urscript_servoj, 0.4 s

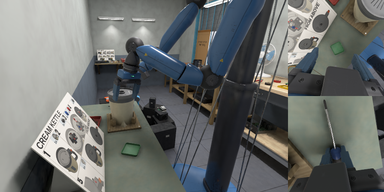R joints 20 28 35 1 -62 -14, 525 -374 21, 2 0 -100, -10 -99 -1, 27. L joints -18 8 109 -1 -104 -40, 493 81 262, 21 -6 -98, -83 -54 -14, 93. Torso joints 842. Base. Camera 480 739 507, -10 -93 -35, -99 11 1
servoj([0.3459, 0.4895, 0.6036, 0.0118, -1.0768, -0.2483]) # right
rq_move(182) # right
servoj([-0.3194, 0.1354, 1.8984, -0.0100, -1.8190, -0.6914]) # left
rq_move(3) # left
set_torso([0.842])
set_base([0.000, 0.000, 0.0000])

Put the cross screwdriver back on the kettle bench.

servoj([0.3454, 0.5031, 0.5671, 0.0118, -1.0530, -0.2481]) # right
rq_move(255) # right
set_base([0.000, 0.000, 0.0002])
